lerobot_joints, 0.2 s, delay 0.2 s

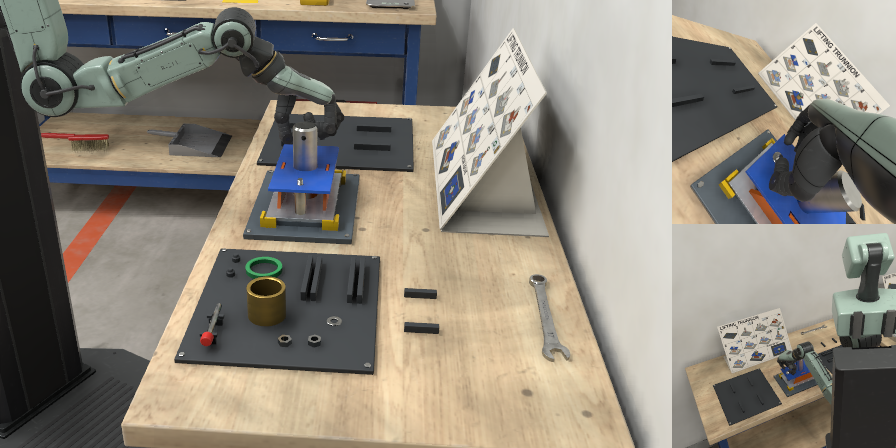R joints -29 1 112 8 -73 -17, 501 286 948, 10 0 -99, 69 72 7, 14, tips 22 32 128, 23 79 130, 8 52 88, -13 48 78. Torso joints 761. Base. Camera 1238 -873 1512, -45 76 -47, 86 51 1
{"j1.pos": -29.3, "j2.pos": 1.1, "j3.pos": 112.2, "j4.pos": 8.2, "j5.pos": -72.7, "j6.pos": -17.5, "grip.pos": 12, "thumb_x.pos": 22.2, "thumb_y.pos": 32.5, "thumb_z.pos": 128.0, "index_x.pos": 23.3, "index_y.pos": 78.6, "index_z.pos": 129.7, "middle_x.pos": 8.3, "middle_y.pos": 52.2, "middle_z.pos": 87.9, "ring_x.pos": -13.5, "ring_y.pos": 48.5, "ring_z.pos": 78.3, "t1.pos": 761.1, "forward.pos": 0.0, "left.pos": 0.0, "turn_left.pos": 0.0}

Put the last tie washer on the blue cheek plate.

{"j1.pos": -25.6, "j2.pos": 6.4, "j3.pos": 121.4, "j4.pos": 9.0, "j5.pos": -87.3, "j6.pos": -16.3, "grip.pos": 15, "thumb_x.pos": 22.2, "thumb_y.pos": 30.6, "thumb_z.pos": 128.7, "index_x.pos": 22.3, "index_y.pos": 81.9, "index_z.pos": 130.8, "middle_x.pos": 8.0, "middle_y.pos": 52.2, "middle_z.pos": 89.9, "ring_x.pos": -13.5, "ring_y.pos": 48.4, "ring_z.pos": 79.6, "t1.pos": 761.1, "forward.pos": 0.0, "left.pos": 0.0, "turn_left.pos": 0.0}
